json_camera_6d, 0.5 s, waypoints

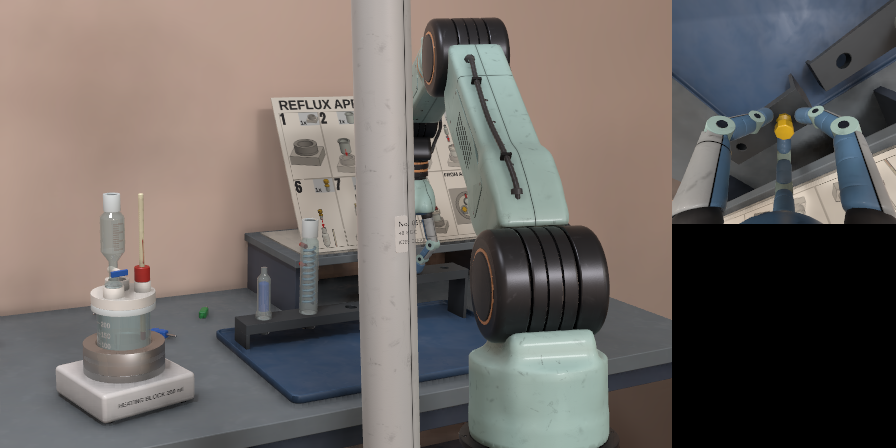R 120 66 1646, -3 98 21, -77 -16 62, 29, tips 0 -23 147, 20 11 147, -19 11 147. Base. Camera 1403, 3 -98 -21
{"arm": {"position": [0.120, 0.066, 1.646], "rotation": [-0.643, 0.145, -0.752, -0.765, -0.161, 0.623], "gripper": 0.029, "thumb": [0.000, -0.023, 0.147], "index": [0.020, 0.011, 0.147], "middle": [-0.019, 0.011, 0.147]}, "base": [0.000, 0.000, 0.000]}

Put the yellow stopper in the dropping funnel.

{"arm": {"position": [0.121, 0.067, 1.647], "rotation": [-0.643, 0.145, -0.752, -0.765, -0.161, 0.624], "gripper": 0.020, "thumb": [0.000, -0.019, 0.146], "index": [0.016, 0.009, 0.146], "middle": [-0.015, 0.008, 0.147]}, "base": [0.000, 0.000, 0.000]}
